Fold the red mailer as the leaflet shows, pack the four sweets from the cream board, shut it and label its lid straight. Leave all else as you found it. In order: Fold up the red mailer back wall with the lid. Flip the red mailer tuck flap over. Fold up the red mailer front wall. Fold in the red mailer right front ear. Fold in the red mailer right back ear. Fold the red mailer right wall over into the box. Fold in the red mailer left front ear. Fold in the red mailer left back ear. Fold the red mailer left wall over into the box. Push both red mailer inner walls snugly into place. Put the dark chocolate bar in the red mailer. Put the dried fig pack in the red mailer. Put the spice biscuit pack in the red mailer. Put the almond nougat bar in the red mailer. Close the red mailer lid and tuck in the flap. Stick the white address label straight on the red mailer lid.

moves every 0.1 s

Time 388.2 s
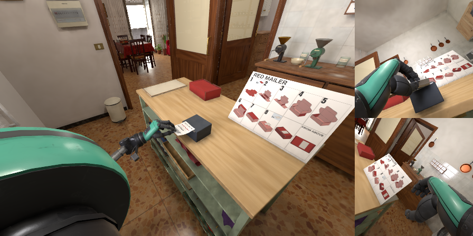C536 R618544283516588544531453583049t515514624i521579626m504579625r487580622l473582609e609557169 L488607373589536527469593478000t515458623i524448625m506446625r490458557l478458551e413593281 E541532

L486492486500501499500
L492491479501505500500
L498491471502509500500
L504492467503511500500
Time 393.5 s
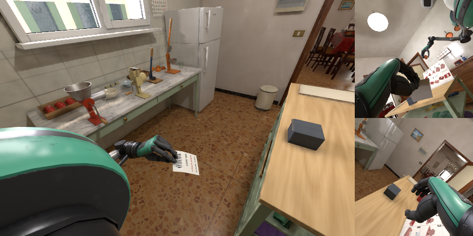C535 R618544283516588544531453583049t515515624i521579626m504579625r487580622l473582609e607557169 L491597325589538475464593510000t516458623i524448625m506446625r490458556l478458551e400582276 E541532

B498484522
B499489514
B499495507
B500497502
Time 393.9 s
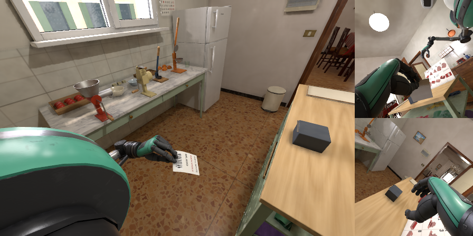C535 R618544283516588544531453583049t515514624i521579626m504579625r487580622l473582609e608557170 L491597325589538475464593510000t515458624i524448625m506446625r490458556l478458551e400582274 E541532

B500494500
B500488499
B500481499
B500475500
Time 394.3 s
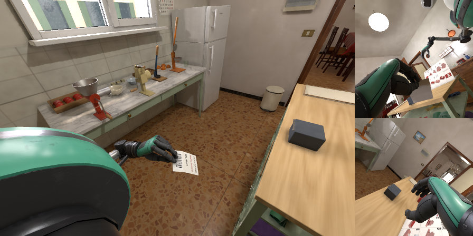C536 R618543283516588544531453583049t515514624i521579626m504579625r487580622l473582609e608557170 L491598325589537475464593510000t515458624i524448625m506446625r490458556l478458551e400582274 E541532

B500470500
B500465500
B500460500
B500455500
